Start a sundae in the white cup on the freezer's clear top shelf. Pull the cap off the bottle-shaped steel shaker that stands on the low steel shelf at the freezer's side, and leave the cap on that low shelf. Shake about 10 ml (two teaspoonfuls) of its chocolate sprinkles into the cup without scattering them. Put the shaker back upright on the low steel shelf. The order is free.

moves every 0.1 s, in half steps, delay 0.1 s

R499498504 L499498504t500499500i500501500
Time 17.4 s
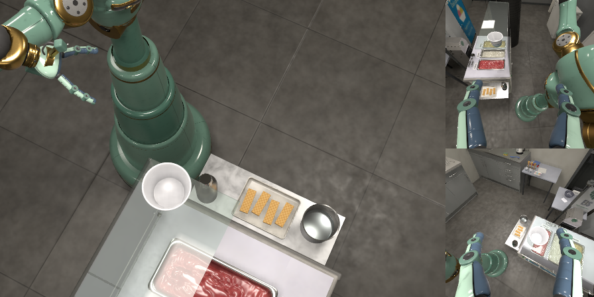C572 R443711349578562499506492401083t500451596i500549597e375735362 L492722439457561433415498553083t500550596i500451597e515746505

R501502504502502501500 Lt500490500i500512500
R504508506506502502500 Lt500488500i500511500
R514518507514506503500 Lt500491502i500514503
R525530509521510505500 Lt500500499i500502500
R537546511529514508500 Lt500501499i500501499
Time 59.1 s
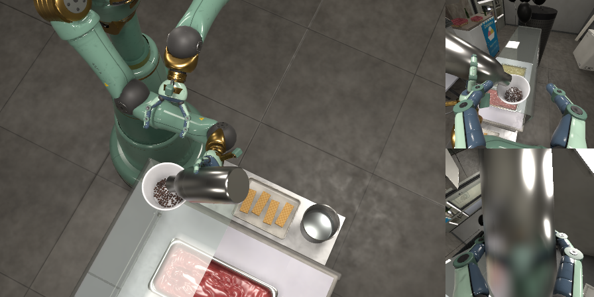C572 R491764315481443420456432559065t500462596i500538597e444800380 L471753340477544413403500526063t500537596i500463596e494752437

hold
hold
hold
hold
hold
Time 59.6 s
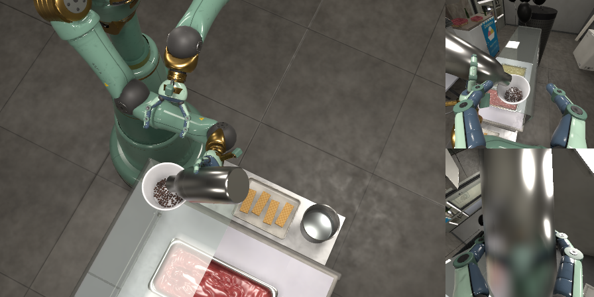C572 R491764315481443420456432559065t500462596i500538597e444800380 L471753340477544413403500526063t500537596i500463596e494752437

hold
hold
hold
hold
hold
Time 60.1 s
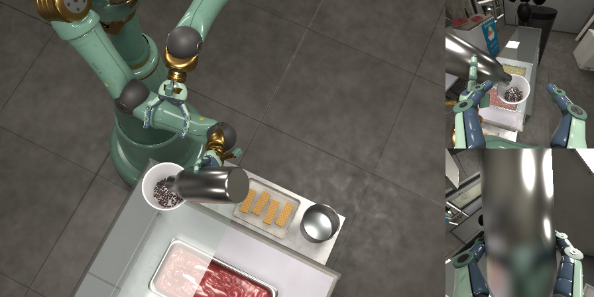C572 R491764315481443420456432559065t500462596i500538597e444800380 L471753340477544413403500526063t500537596i500463596e494752437

hold
hold
hold
hold
R517478500499500497500
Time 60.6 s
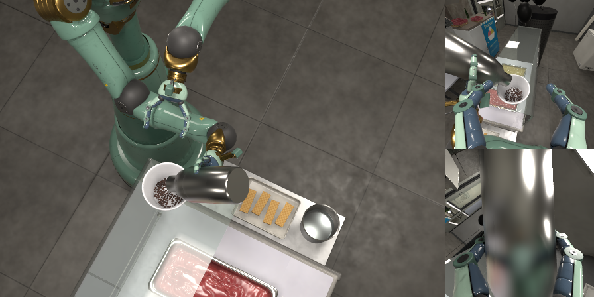C572 R491764315481443420456432559065t500462596i500538597e444800380 L471753340477544413403500526063t500537596i500463596e494752437

R531466496
R508488503499500497500
R476514508
R487500506
R515478501
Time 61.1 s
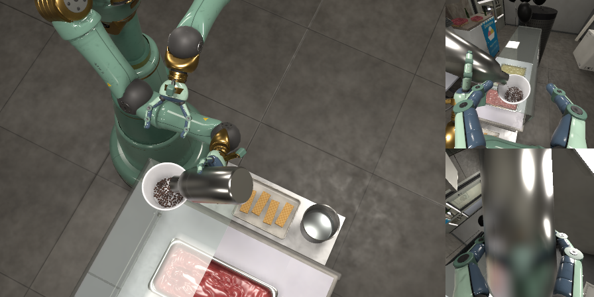C572 R493763314481442421455433559065t500462596i500538597e446798379 L471753340477544413403500526063t500537596i500463596e494752437

R505492504
R478518509
R471518509
hold
hold
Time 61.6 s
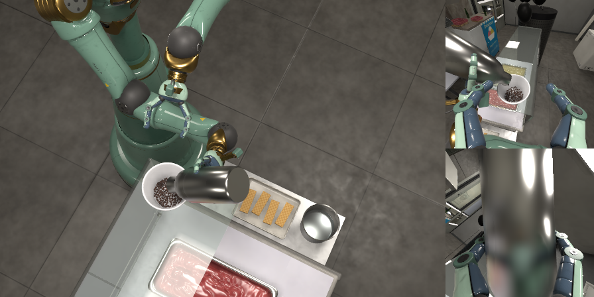C572 R491764315481442421455433559065t500462596i500538597e444800379 L471753340477544413403500526063t500537596i500463596e494752437

hold
hold
hold
hold
hold
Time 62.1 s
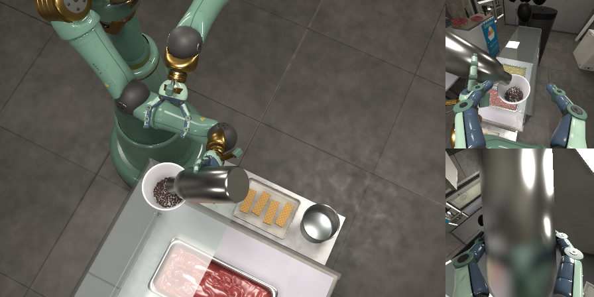C572 R491763315480442421455433559065t500462596i500538597e444800379 L471753340477544413403500526063t500537596i500463596e494752437

hold
hold
hold
hold
hold
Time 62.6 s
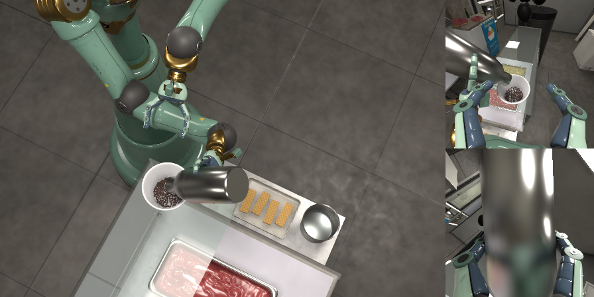C572 R491763315480442421455433559065t500462596i500538597e444800379 L471753340477544413403500526063t500537596i500463596e494752437

hold
hold
hold
hold
hold
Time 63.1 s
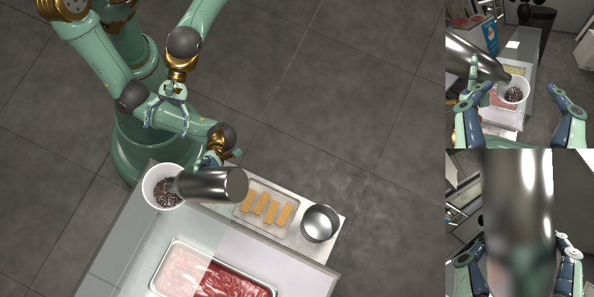C572 R491763315480442421455433559065t500462596i500538597e444800379 L471753340477544413403500526063t500537596i500463596e494752437

hold
hold
hold
hold
hold
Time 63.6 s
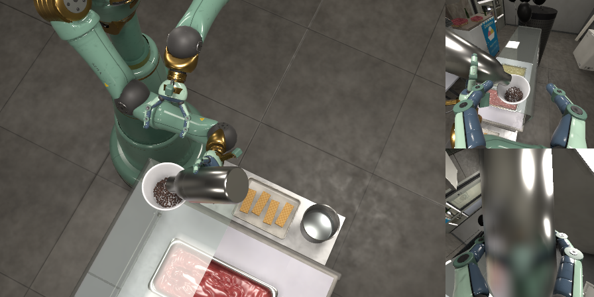C572 R491763315480442421455433559065t500462596i500538597e444800379 L471753340477544413403500526063t500537596i500463596e494752437

hold
hold
hold
hold
hold
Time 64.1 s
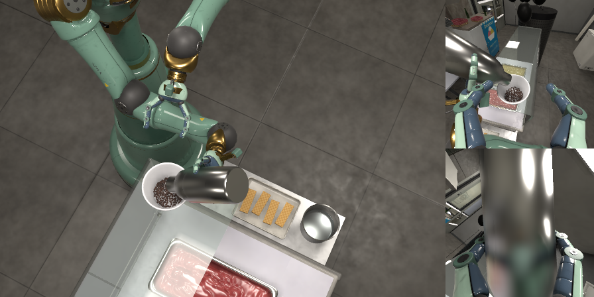C572 R491763315480442421455433559065t500462596i500538597e444800379 L471753340477544413403500526063t500537596i500463596e494752437

hold
hold
hold
hold
hold
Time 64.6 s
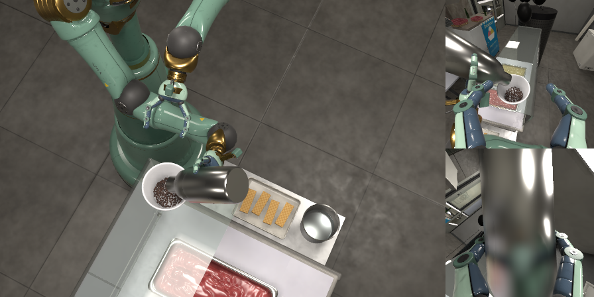C572 R491763315480442421455433559065t500462596i500538597e444800379 L471753340477544413403500526063t500537596i500463596e494752437

hold
hold
hold
hold
hold
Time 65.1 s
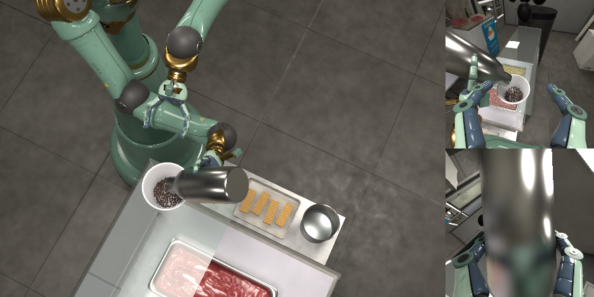C572 R491763315480442421455433559065t500462596i500538597e444800379 L471753340477544413403500526063t500537596i500463596e494752437

hold
hold
hold
hold
hold
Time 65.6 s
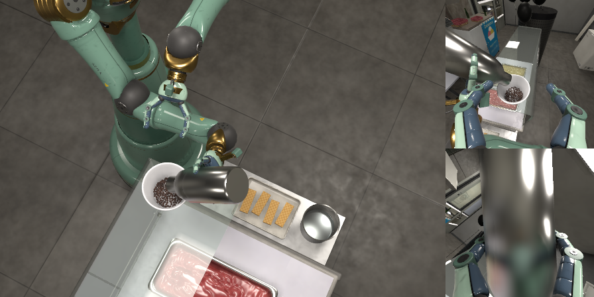C572 R491763315480442421455433559065t500462596i500538597e444800379 L471753340477544413403500526063t500537596i500463596e494752437

hold
hold
hold
hold
R499500504501500504500
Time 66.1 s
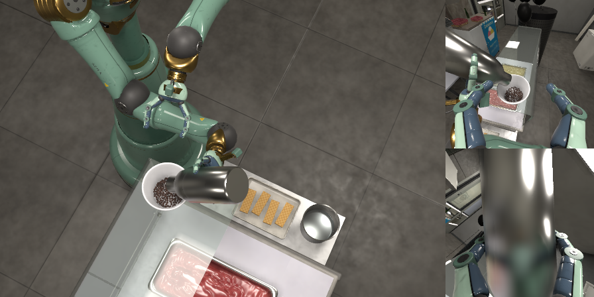C572 R491763315480442421455433559065t500462596i500538597e444800379 L471753340477544413403500526063t500537596i500463596e494752437

R501502503503500510500
R506506502506500519500e499504508
R508510501509500529500
R513516500514500539500
R517518500516500546500
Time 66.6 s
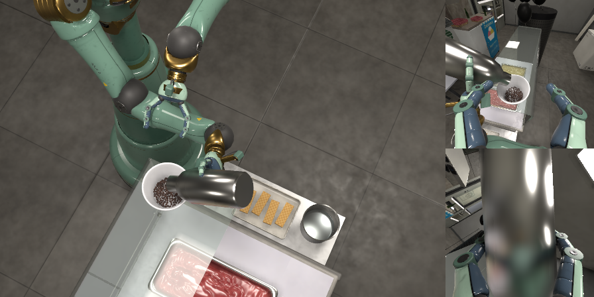C572 R493766314490445417467423555065t500462596i500538597e443801380 L471753340477544413403500526063t500537596i500463596e494752437

R524516498516500550500 L500498511
R529510497516500550500 L503498516
R531512502514500550500 L508500526
R532514511510498550500 L513502536
R531524528504496550500 L515502541
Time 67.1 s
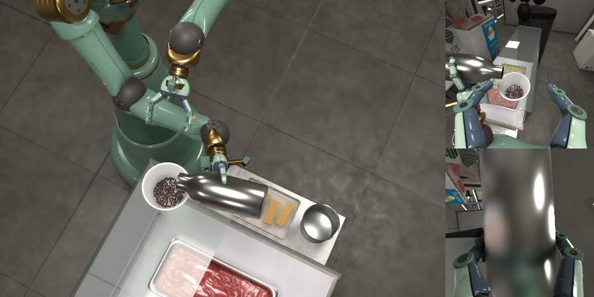C572 R501771313513458410507410543065t500462596i500538597e442803383 L472754344477544413403500526063t500537596i500463596e496752439

R527534543498496548500 L513500541
R523548561492494546500 L509500535
R521558573489492545500 L504500525
R519564579487490544500 L502500513
R516566580487490544500
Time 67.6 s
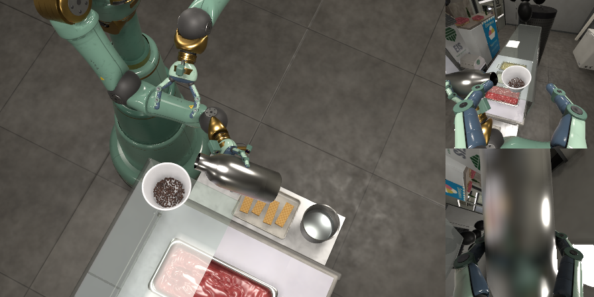C572 R509784327535465413542423548065t500462596i500538597e437809389 L475754351477544413403500526063t500537596i500463596e503754446

R510570574489492543500
R505574565492492540500
R493580555495492539500
R480584544498494537500
R472590532503494535500
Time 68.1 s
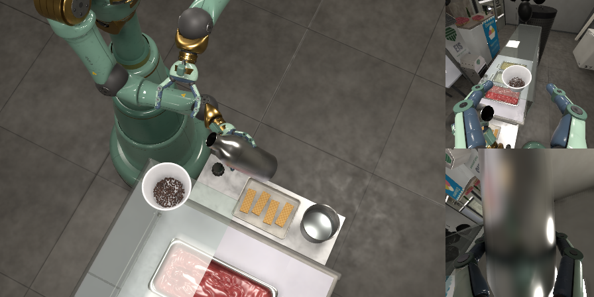C572 R511806344554476419563448557065t500462596i500538597e428814397 L476754351477544413403500526063t500537596i500463596e503755446

R465592526505494534500e465510522
R462594523505496534500
R462594523507496534500 L498498506
R462594523507496534500
R463596521507496534500
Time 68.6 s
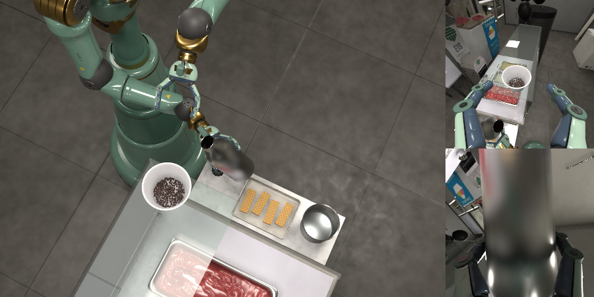C572 R502832350562500421574467558065t500462596i500538597e417817403 L475754351477544413403500526063t500537596i500463596e503754446

R463594521505496534500
R463594521505496534500
R462594523507496534500
R465588522506496532500
R470574519505498527500
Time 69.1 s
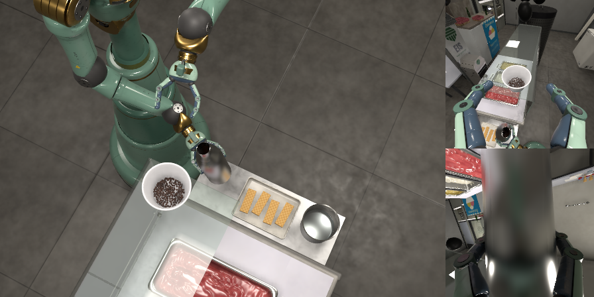C572 R492859355561524424579488560065t500462596i500538597e413818405 L475754351477544413403500526063t500537596i500463596e503754446

R476560515505498523500
R483542511503498516500
R488524509501498509500
R494510506501500504500
hold
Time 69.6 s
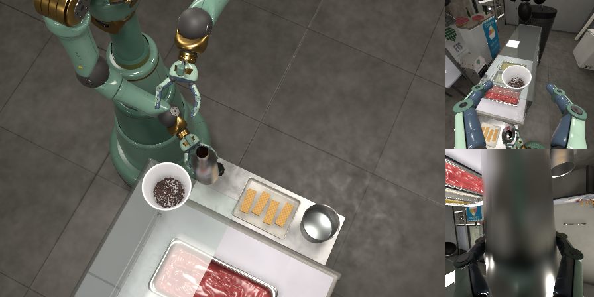C572 R487872358558535426579499561065t500462596i500538597e415818405 L476754351477544413403500526063t500537596i500463596e503754446

hold
hold
hold
hold
R501498503
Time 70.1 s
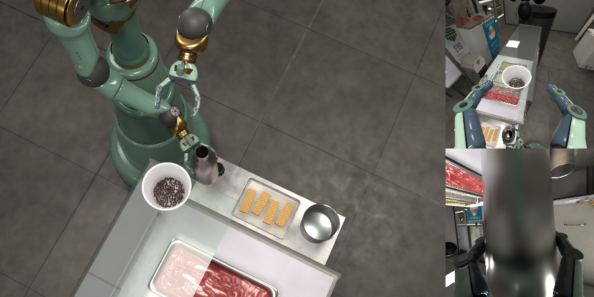C572 R487872358557536426579499561065t500462596i500538597e415818405 L476754351477544413403500526063t500537596i500463596e503754446

hold
hold
R499496502
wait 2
R499502504e504506499 L499502504
R499512504e503514497 L499512504e498518499
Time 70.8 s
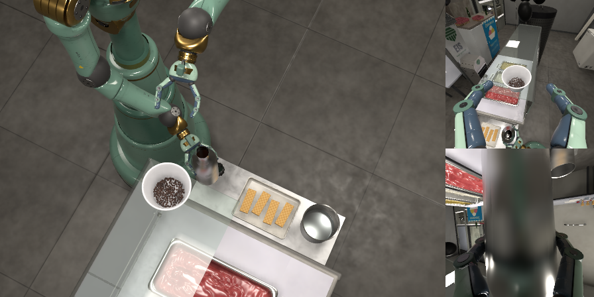C572 R487872358557536426579499561065t500462596i500538597e415817405 L476754351477544413403500526063t500537596i500463596e503754446

R499520504e502524494 L499522504e500528500
R499530502e500534494 L498532506e502532501
R499540502e503540492 L498540506e502538501
R499546502e508542490 L499546504e502544501
R499550504e512540491 L499550504e501546503
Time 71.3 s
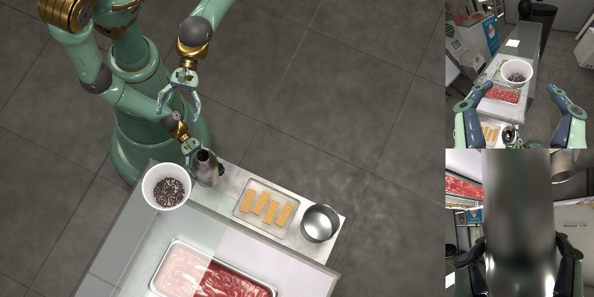C572 R487881358557536426579499561065t500462596i500538597e415825404 L476763351477544413403500526063t500537596i500463596e503762447

R497546503e506540494 L499546504e501542503
R499538504e503540497 L498540506e502540501
R499538504e503540497 L496538505e502540501
R499540504e504540495 L496540505e500540500
R499538502e501540496 L499538504e500540500
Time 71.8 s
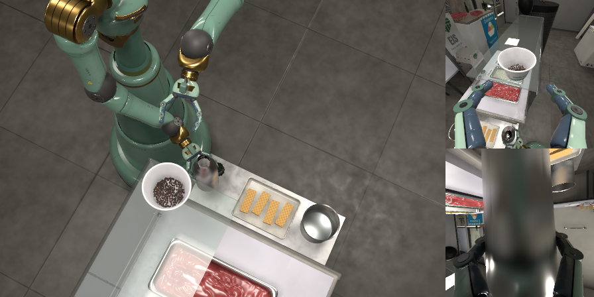C572 R487894358557536426579499561065t500462596i500538597e416836402 L475776351477544413403500526063t500537596i500463596e503773447

R499538502e503542497 L499540504e502542501
R497540501e503542497 L499542504e502542501
R497538501e501542496 L499540504e502542501
R499540504e503542497 L499540504e502542501
R499542504e505542498 L498540506e502542501
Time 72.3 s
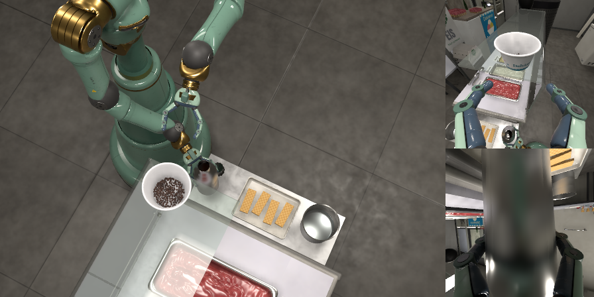C572 R487905358557536426579499561065t500462596i500538597e416847401 L476787351477544413403500526063t500537596i500463596e504784447

R499538502e501542498 L498538506e502540501
R499540502e503542497 L499540504e502542501
R499540504e503542497 L499542504e500544500
R499538504e501542498 L499540504e502542501
R499538504e501542498 L499538504e502540501
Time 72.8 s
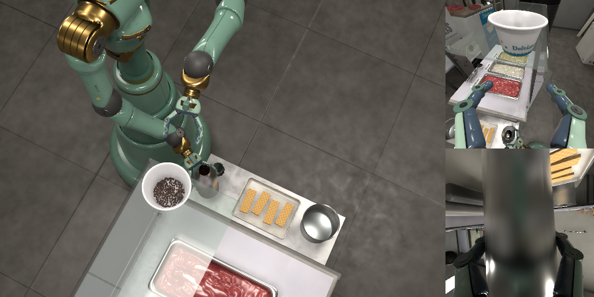C572 R487916358557536426579499561065t500462596i500538597e416858401 L476799351477544413403500526063t500537596i500463596e504795447

R499538502e501542498 L499538504e503540499
R499538502e501542496 L499540504e502542501
R499540504e503542497 L499542504e502544501
R499536502e501542498 L499538504e503540499
R499528502e492542497 L499530504e503534499
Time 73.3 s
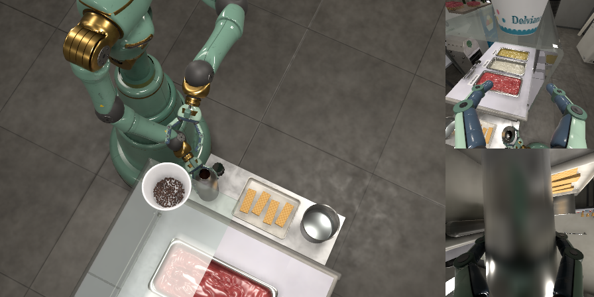C572 R487928358557536426579499561065t500462596i500538597e416870400 L476810351477544413403500526063t500537596i500463596e504806447

R497518501e492532497 L496518505e503526499
R499506502e499516497 L496508505e500512500
hold
hold
hold
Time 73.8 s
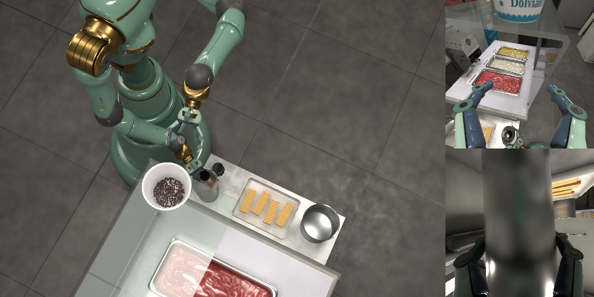C572 R487931358557536426579499561065t500462596i500538597e414877400 L475814351477544413403500526063t500537596i500463596e505811447

R499500504
R497502503501500503500
R497506501503500503500
R496514501505500504500
R493520502507500505500
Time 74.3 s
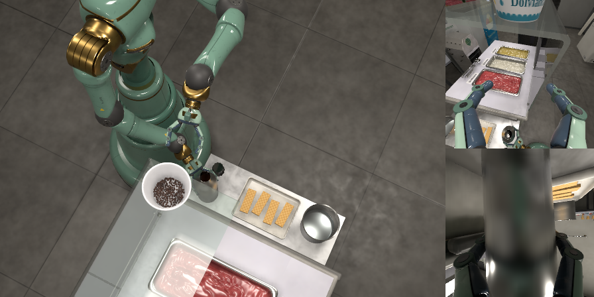C572 R487933358557538427579500561065t500462596i500538597e414877400 L475814351477544413403500526063t500537596i500463596e505811447

R495518502505500504500
R496514501503500503500 L499498504
R497508501
R499504502
hold
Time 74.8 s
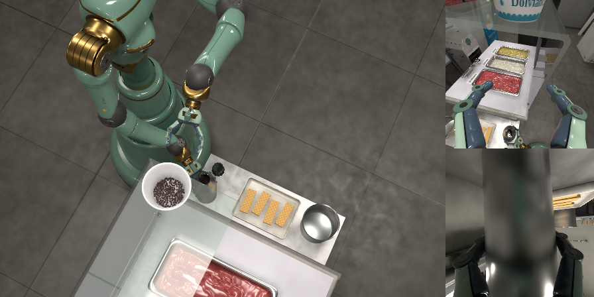C572 R486937358556542428579500561065t500462596i500538597e417876400 L475814351477544413403500526063t500537596i500463596e505811447

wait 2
Rt500519499i500472497
Rt500499500i500500501
Rt500498500i500502500
Rt500496500i500504501
Rt500491500i500508500
Rt500489499i500508499
Rt500493499i500505499
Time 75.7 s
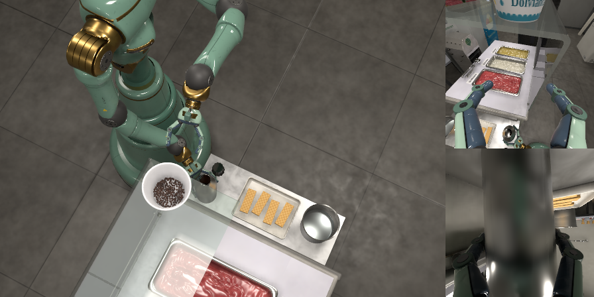C572 R486937358556542428579500561077t500456596i500544598e417876400 L475814351477544413403500526063t500537596i500463596e505811447

Rt500499500
hold
hold
R496498505
R492496510
R485494518
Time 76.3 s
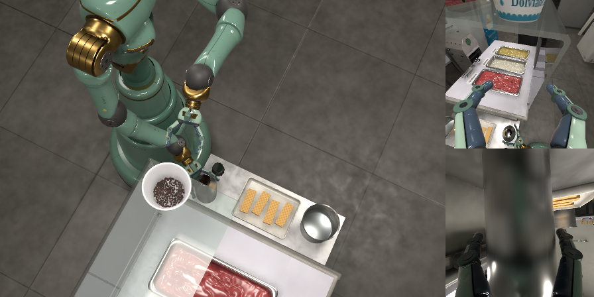C572 R486937358555542428579500561083t500450596i500549597e417876400 L476814351477544413403500526063t500537596i500463596e505811447

R480490527
R472486537
R464480547
R461472550
R464468549
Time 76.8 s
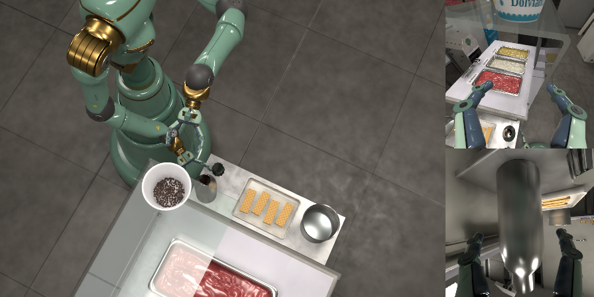C572 R479934367555542428579500561083t500450596i500549597e407877404 L475814351477544413403500526063t500537596i500463596e505811447

R472472539
R480480527
R488488517
R495494509
hold
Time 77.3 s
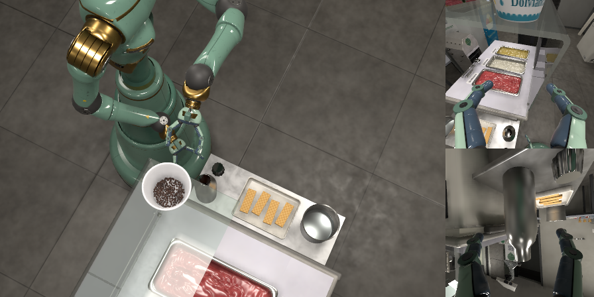C572 R473929374555542428579500561083t500450596i500549597e397876409 L475814351477544413403500526063t500537596i500463596e505811447

hold
hold
hold
hold
hold
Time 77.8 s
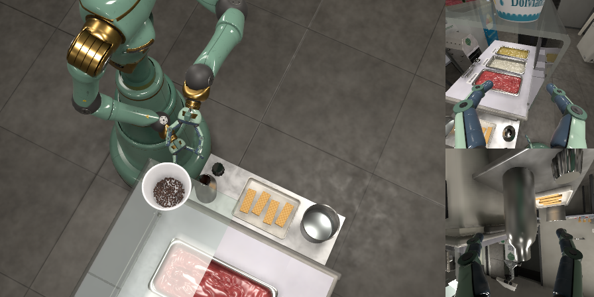C572 R473929374555542428579500561083t500450596i500549597e397875409 L475814351477544413403500526063t500537596i500463596e505811447

hold
hold
hold
hold
hold
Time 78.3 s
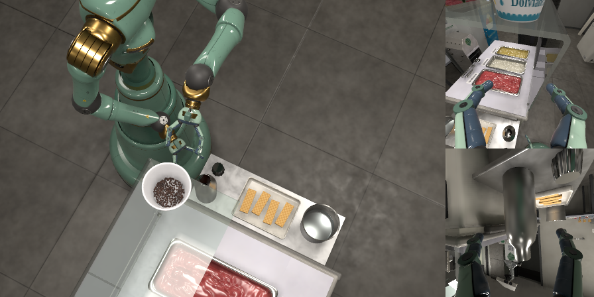C572 R473929374555542428579500561083t500450596i500549597e397875409 L475814351477544413403500526063t500537596i500463596e505811447

done
